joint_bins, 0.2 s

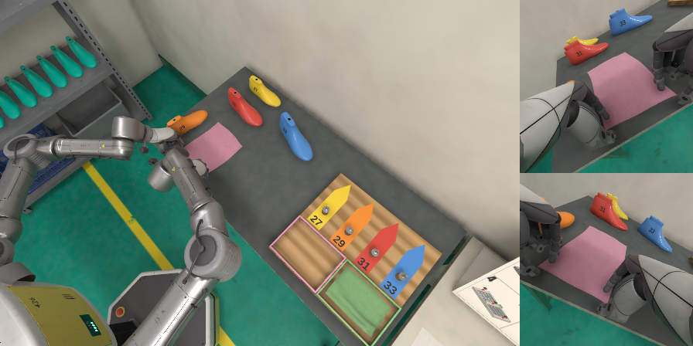R joints 95 21 -90 78 -112 66 -83, 626 131 18, -11 19 -98, 98 -14 -13, 13, tips 15 30 134, 16 71 135, 7 48 80, -11 43 71. L joints 47 64 -49 114 60 -66 54, 646 267 18, -16 -15 -98, -98 14 13, 13, tips 15 -30 134, 16 -70 135, 7 -47 80, -11 -43 71. Torso joints 604. Base. Camera 514 -379 978, 26 31 -91, 65 -76 -7

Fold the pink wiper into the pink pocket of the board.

128 128 128 127 128 128 127 34 128 128 128 128 129 128 128 128 128 128 128 128 128 128 128 128 128 128 128 36 128 128 128 128 127 128 128 128 128 128 128 128 128 128 128 128
